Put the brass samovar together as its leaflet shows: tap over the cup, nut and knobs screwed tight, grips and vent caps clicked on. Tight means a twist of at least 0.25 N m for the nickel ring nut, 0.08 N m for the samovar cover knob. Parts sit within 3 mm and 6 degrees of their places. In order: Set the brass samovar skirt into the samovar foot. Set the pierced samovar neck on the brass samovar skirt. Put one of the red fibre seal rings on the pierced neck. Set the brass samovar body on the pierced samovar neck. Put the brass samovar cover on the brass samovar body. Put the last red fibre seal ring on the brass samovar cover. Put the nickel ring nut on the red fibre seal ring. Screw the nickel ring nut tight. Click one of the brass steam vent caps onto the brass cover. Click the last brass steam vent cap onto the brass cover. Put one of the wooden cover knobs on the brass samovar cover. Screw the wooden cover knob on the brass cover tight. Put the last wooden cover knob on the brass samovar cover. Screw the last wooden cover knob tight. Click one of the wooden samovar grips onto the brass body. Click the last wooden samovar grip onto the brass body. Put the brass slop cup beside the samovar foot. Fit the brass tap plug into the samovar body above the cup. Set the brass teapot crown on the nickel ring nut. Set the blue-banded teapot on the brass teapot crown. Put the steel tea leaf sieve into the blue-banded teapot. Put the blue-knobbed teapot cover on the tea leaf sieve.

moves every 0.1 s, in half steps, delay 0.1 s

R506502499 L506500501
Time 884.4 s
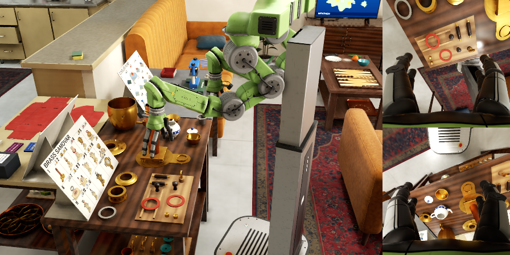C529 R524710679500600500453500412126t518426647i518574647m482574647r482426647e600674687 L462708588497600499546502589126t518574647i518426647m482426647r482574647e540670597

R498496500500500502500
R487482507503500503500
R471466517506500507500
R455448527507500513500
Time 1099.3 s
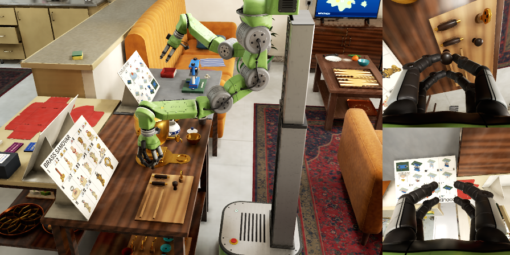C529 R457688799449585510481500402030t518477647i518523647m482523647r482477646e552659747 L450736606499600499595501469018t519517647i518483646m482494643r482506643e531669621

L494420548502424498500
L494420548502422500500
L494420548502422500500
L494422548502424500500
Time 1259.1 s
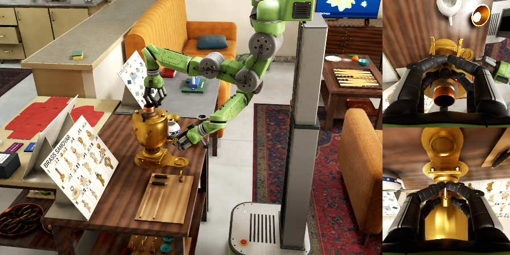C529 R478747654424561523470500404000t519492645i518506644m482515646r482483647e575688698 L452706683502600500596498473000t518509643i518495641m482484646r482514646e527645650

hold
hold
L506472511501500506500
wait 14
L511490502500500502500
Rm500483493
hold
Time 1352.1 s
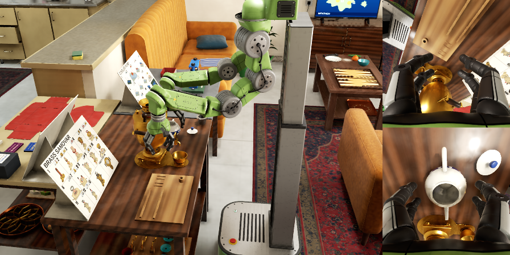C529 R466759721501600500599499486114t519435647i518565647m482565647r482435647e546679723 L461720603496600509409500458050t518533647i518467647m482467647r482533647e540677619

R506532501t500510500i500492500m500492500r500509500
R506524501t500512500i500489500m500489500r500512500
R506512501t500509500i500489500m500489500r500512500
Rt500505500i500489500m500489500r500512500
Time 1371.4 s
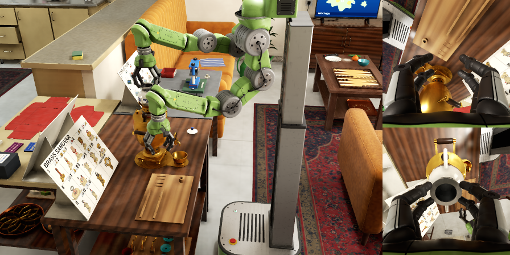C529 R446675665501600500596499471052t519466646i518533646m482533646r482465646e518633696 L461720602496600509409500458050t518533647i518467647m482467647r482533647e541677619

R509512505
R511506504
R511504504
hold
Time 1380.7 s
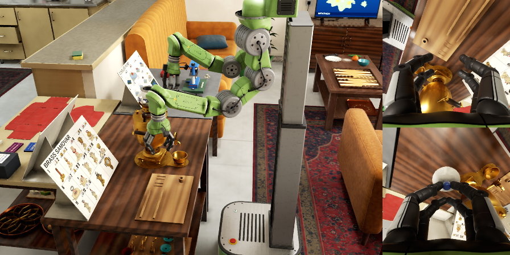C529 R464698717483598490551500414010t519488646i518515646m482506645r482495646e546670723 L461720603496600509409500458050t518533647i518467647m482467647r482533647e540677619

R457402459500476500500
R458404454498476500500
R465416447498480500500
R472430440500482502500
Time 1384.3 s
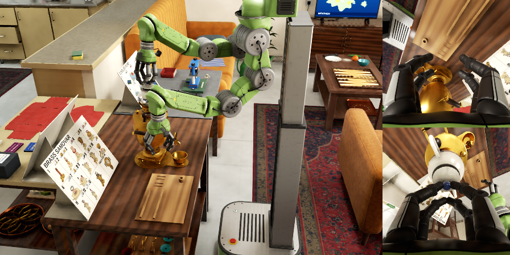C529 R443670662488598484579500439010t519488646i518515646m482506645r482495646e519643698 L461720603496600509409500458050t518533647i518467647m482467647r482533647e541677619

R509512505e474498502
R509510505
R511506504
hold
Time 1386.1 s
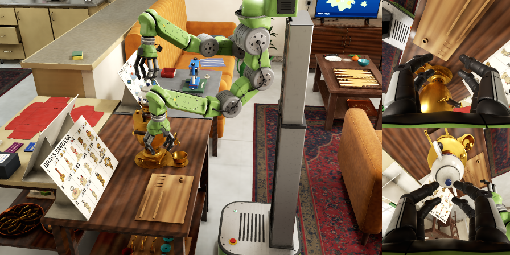C529 R445663667488598484579500439027t519479647i518522647m482520646r482480646e522638703 L461720602496600509409500458050t518533647i518467647m482467647r482533647e540677619

R520512598t500484500i500516499m500517500r500483500
R521520602500498500500t500483500i500518500m500518500r500482500
R525528599500496500500t500484500i500517500m500517500r500483500
R530538592500494500500
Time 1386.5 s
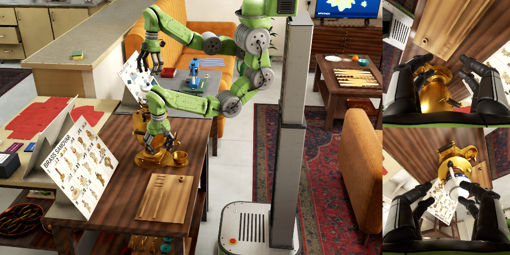C529 R447665688487598483579500439064t519459647i518540647m482539647r482461647e527642714 L461720603496600509409500458050t518533647i518467647m482467647r482533647e540677619

R535548585500494500500
R538556581498492500500
R541562574498488500500
R541564566498488502500
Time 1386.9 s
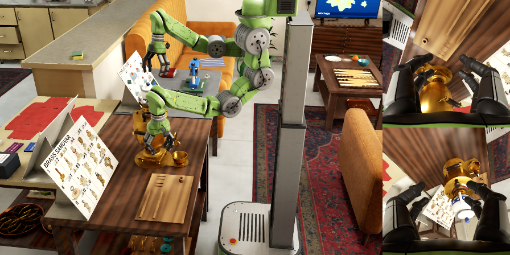C529 R453675706488597481583500444080t519452647i518548647m482548647r482453647e536651722 L461720602496600509409500458050t518533647i518467647m482467647r482533647e540677619

R536556555498490502500
R530546546498492500500
R523532531
R517520517500498500500
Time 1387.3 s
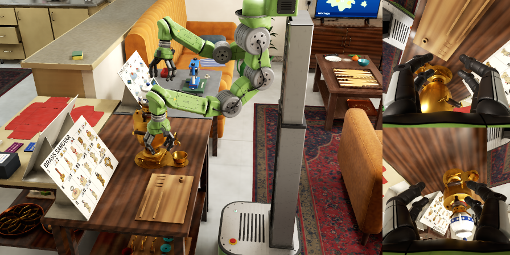C529 R459686717488597478587500450080t519452647i518548647m482548646r482452647e542658726 L461720603496600509409500458050t518533647i518467647m482467647r482533647e540677619

R512510508
hold
hold
hold
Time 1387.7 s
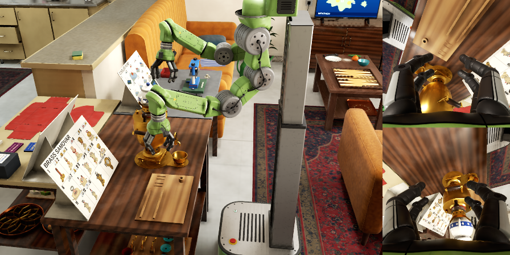C529 R460688719488597478587500451080t519452647i518548647m482548646r482452647e543659727 L461720603496600509409500458050t518533647i518467647m482467647r482533647e540677619

hold
R506502499
R506502497
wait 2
R506502501
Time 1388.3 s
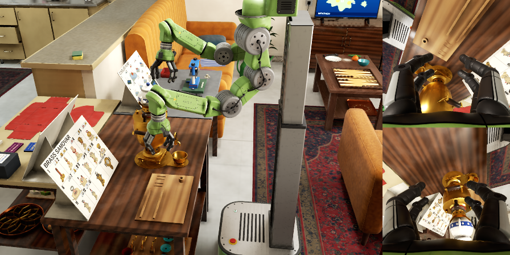C529 R459688718488597478587500451080t519452647i518548647m482548646r482452647e543659727 L461720603496600509409500458050t518533647i518467647m482467647r482533647e540677619

hold
hold
hold
hold
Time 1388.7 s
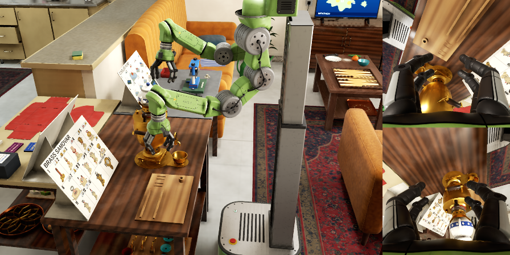C529 R459688718488597478587500451080t519452647i518548647m482548646r482452647e542659727 L461720603496600509409500458050t518533647i518467647m482467647r482533647e540677619

hold
hold
hold
hold
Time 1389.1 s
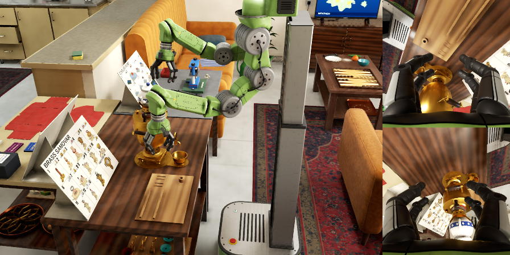C529 R459688718488597478587500451080t519452647i518548647m482548646r482452647e542659727 L461720603496600509409500458050t518533647i518467647m482467647r482533647e540677619

done
